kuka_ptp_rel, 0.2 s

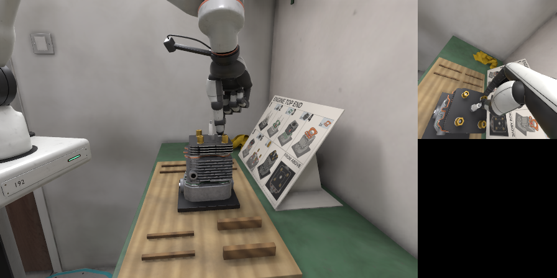R joints -5 26 94 -117 -73 96, 609 187 1007, 0 0 -100, 4 100 0, 0, tips 21 51 176, 23 81 177, 9 64 89, -14 61 79, -31 60 72. Torso joints 548. Base. Camera 686 -410 1144, -18 94 -28, 98 18 -1

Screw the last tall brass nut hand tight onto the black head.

PTP_REL {A1 -0.02, A2 1.23, A3 -1.89, A4 0.21, A5 -3.20, A6 -0.84}
SET_thumb({thumb_x -1.3, thumb_y -4.2, thumb_z 1.4})
SET_index({index_x -1.0, index_y 3.2, index_z 0.6})
